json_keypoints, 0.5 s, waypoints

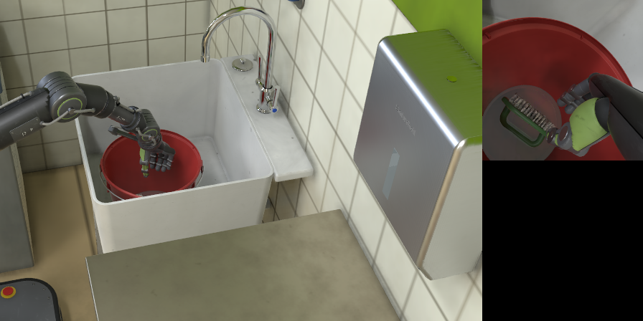R 529 59 777, -19 -22 -96, 64 72 -29, 36, tips 16 26 112, 25 78 114, 7 78 114, -11 78 111, -27 78 98. Camera 239 -1465 2267, 25 69 -68, 95 -29 6
{"arm": {"points": [551.3, 84.9, 891.6, 511.3, 38.6, 784.6, 546.9, 78.7, 768.6], "thumb": [16.4, 25.6, 112.5], "index": [24.7, 77.9, 113.6], "middle": [6.8, 77.6, 113.9], "ring": [-11.1, 78.3, 111.3], "little": [-27.3, 77.6, 98.4]}}

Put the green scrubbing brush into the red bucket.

{"arm": {"points": [552.6, 84.2, 1015.5, 506.3, 31.6, 911.4, 552.5, 83.9, 890.0], "thumb": [16.3, 15.9, 113.3], "index": [24.7, 84.2, 113.7], "middle": [6.8, 85.2, 113.9], "ring": [-11.1, 85.5, 111.3], "little": [-28.1, 84.8, 96.6]}}
